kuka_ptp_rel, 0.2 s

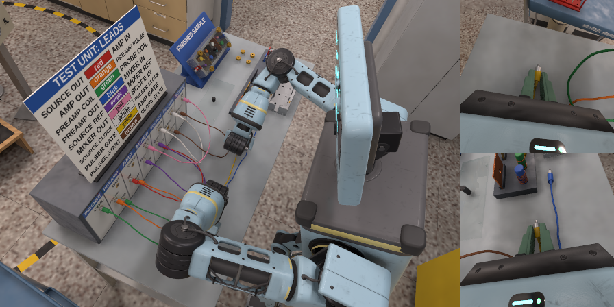R joints 114 27 -128 111 -107 100 -8, 412 -288 883, 6 -72 -69, -100 -9 0, 12. L joints 114 14 -129 107 -96 99 1, 392 217 882, 3 72 -69, 100 -3 0, 13. Torso joints 465. Base. Camera 256 486 1895, 14 -55 -82, -92 -38 10

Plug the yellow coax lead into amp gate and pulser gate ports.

R: PTP_REL {A1 3.38, A2 0.59, A3 -0.30, A4 4.34, A5 -1.83, A6 0.77, A7 -3.82}
R: GRIP(0.0)
L: PTP_REL {A1 3.31, A2 0.33, A3 0.27, A4 4.52, A5 -2.17, A6 0.49, A7 -3.48}
L: GRIP(0.0)
